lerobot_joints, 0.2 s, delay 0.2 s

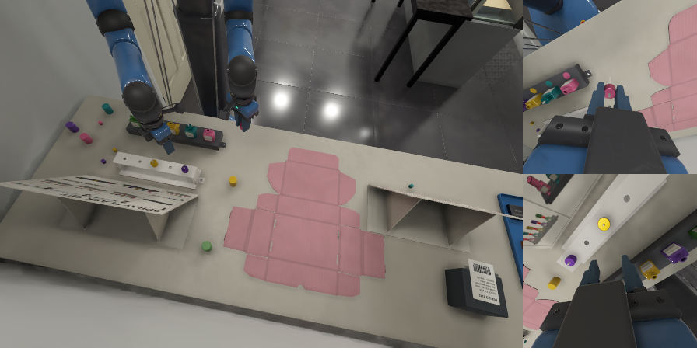R joints -36 12 86 -1 -98 70, 429 35 125, 1 -1 -100, -56 -83 0, 42. L joints 15 -18 124 0 -106 131, 312 277 162, 0 0 -100, 56 83 0, 21. Torso joints 845. Base. Camera 813 396 827, -44 -3 -90, -18 98 6
{"right_j1.pos": -35.9, "right_j2.pos": 11.8, "right_j3.pos": 86.0, "right_j4.pos": -0.5, "right_j5.pos": -97.9, "right_j6.pos": 69.7, "right_grip.pos": 45, "left_j1.pos": 14.9, "left_j2.pos": -17.5, "left_j3.pos": 123.7, "left_j4.pos": 0.1, "left_j5.pos": -106.4, "left_j6.pos": 131.0, "left_grip.pos": 23, "t1.pos": 845.0, "forward.pos": 0.0, "left.pos": 0.0, "turn_left.pos": 0.0}

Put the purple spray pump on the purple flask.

{"right_j1.pos": -38.9, "right_j2.pos": 23.9, "right_j3.pos": 68.0, "right_j4.pos": -0.1, "right_j5.pos": -91.7, "right_j6.pos": 31.8, "right_grip.pos": 45, "left_j1.pos": 15.5, "left_j2.pos": -17.8, "left_j3.pos": 123.9, "left_j4.pos": 0.1, "left_j5.pos": -106.3, "left_j6.pos": 132.4, "left_grip.pos": 13, "t1.pos": 845.0, "forward.pos": 0.1, "left.pos": 0.2, "turn_left.pos": 0.0}
